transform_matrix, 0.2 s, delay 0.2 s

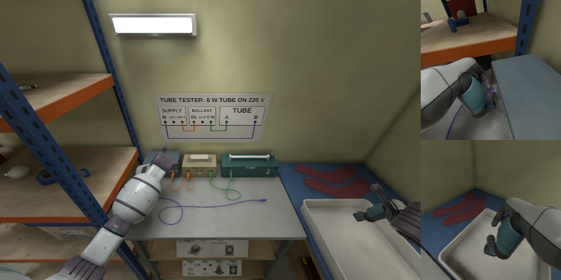R 617 -425 181, 36 22 -91, 53 -85 0, 14, tips 24 34 133, 26 83 135, 9 54 92. L 653 541 34, 37 15 -91, 38 -92 0, 0, tips 24 -43 133, 27 -69 136, 9 -56 78. Base. Head 17 35. Camera 149 25 736, 78 23 -57, 29 -96 0
right matrix: 0.764 0.534 0.361 0.617 0.485 -0.845 0.224 -0.425 0.424 0.004 -0.905 0.181; gripper: 0.014; thumb: 0.024 0.034 0.133; index: 0.026 0.083 0.135; middle: 0.009 0.054 0.092
left matrix: 0.846 0.380 0.374 0.653 0.349 -0.925 0.151 0.541 0.404 0.003 -0.915 0.034; gripper: 0.000; thumb: 0.024 -0.043 0.133; index: 0.027 -0.069 0.136; middle: 0.009 -0.056 0.078
base: 0.000 0.000 0.000
head: 0.291 0.611

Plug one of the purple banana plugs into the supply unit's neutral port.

right matrix: 0.765 0.534 0.360 0.617 0.485 -0.845 0.224 -0.425 0.424 0.004 -0.906 0.180; middle: 0.009 0.055 0.092
left matrix: 0.845 0.381 0.374 0.653 0.350 -0.924 0.151 0.541 0.404 0.003 -0.915 0.033; gripper: 0.006; thumb: 0.024 -0.036 0.134; index: 0.026 -0.076 0.136; middle: 0.009 -0.056 0.079
